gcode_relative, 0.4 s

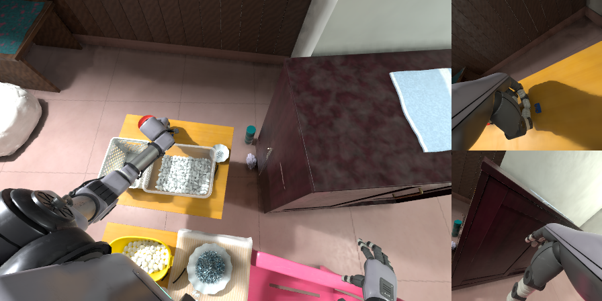R 373 -315 221, 23 7 -97, 97 9 24, 96, tips 15 -12 123, 26 105 124, 5 106 125, -16 106 122, -40 102 103. L 373 524 2, -12 -8 -99, -67 -73 14, 0, tips 15 -40 108, 21 -52 110, 5 -43 70, -11 -41 63, -27 -39 56. Base. Head 38 69. Camera 204 35 905, 29 22 -93, 62 -79 0

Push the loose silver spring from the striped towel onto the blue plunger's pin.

T2 G91 G1 X0.5 Y-0.6 Z-2.3
